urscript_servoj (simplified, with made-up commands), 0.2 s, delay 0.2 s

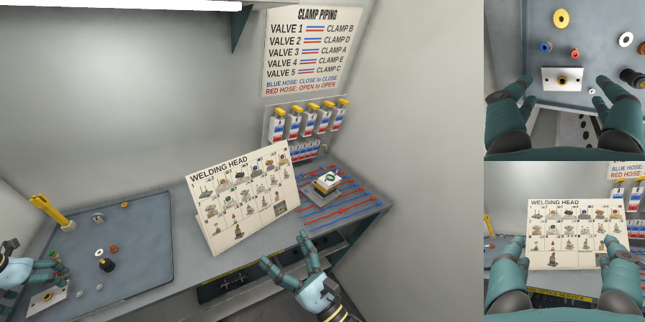R joints -38 37 -22 133 10 10 92, 356 -64 1012, 77 64 7, 64 -77 0, 112, tips 19 -66 131, 19 66 131, -19 66 131, -19 -66 131. L joints 77 126 -104 110 -91 64 -66, 188 580 924, 1 0 -100, 66 -76 1, 91, tips 19 54 131, 19 -54 131, -19 -53 131, -19 54 131. Torso joints 764. Base. Camera 135 15 1476, 77 12 -62, 16 -99 0
right: servoj([-0.6574, 0.6449, -0.3906, 2.3266, 0.1778, 0.1777, 1.6034])
right: rq_move(0)
right: set_thumb([0.019, -0.066, 0.131])
right: set_index([0.019, 0.066, 0.131])
right: set_middle([-0.019, 0.066, 0.131])
right: set_ring([-0.019, -0.066, 0.131])
left: servoj([1.3362, 2.2022, -1.8115, 1.9246, -1.5841, 1.1131, -1.1483])
left: rq_move(47)
left: set_thumb([0.019, 0.054, 0.131])
left: set_index([0.019, -0.054, 0.131])
left: set_middle([-0.019, -0.053, 0.131])
left: set_ring([-0.019, 0.054, 0.131])
set_torso([0.764])
set_base([0.000, 0.000, 0.0000])

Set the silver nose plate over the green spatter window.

left: servoj([1.3344, 2.1918, -1.8378, 1.9125, -1.5889, 1.0857, -1.1506])
left: rq_move(46)
left: set_thumb([0.019, 0.053, 0.131])
left: set_index([0.019, -0.053, 0.131])
left: set_middle([-0.019, -0.054, 0.131])
set_base([0.000, 0.000, -0.0001])
